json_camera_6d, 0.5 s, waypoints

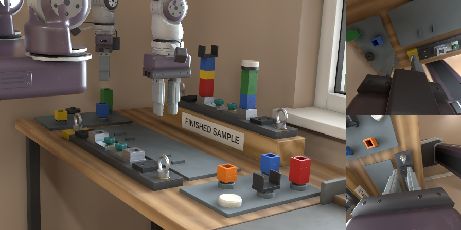R -17 -13 1280, -3 97 22, -87 8 -48, 24. L -206 -120 1736, -2 98 20, 7 21 -98, 48. Base. Camera 448, 4 -97 -22
{"right": {"position": [-0.017, -0.013, 1.280], "rotation": [0.490, 0.210, -0.846, -0.871, 0.079, -0.485], "gripper": 0.024}, "left": {"position": [-0.206, -0.120, 1.736], "rotation": [0.998, 0.011, 0.069, 0.065, 0.206, -0.976], "gripper": 0.048}, "base": [0.000, 0.000, 0.000]}

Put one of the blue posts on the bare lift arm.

{"right": {"position": [-0.016, -0.013, 1.279], "rotation": [0.492, 0.209, -0.845, -0.870, 0.077, -0.487], "gripper": 0.024}, "left": {"position": [-0.225, -0.103, 1.845], "rotation": [0.892, -0.076, 0.446, 0.452, 0.211, -0.867], "gripper": 0.048}, "base": [0.000, 0.000, 0.001]}
